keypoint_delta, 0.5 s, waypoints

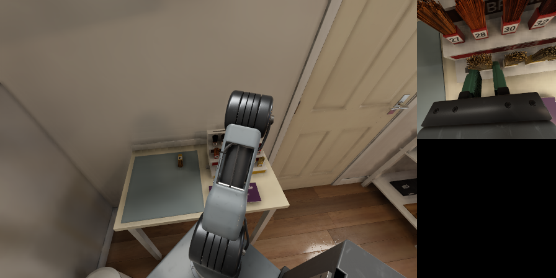R 96 698 514, -9 71 70, 99 0 13, 23. Base. Head -48 44. Camera 784, 0 70 72, 100 0 0

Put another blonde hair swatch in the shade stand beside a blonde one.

R500505503509499502491499499 B501500499
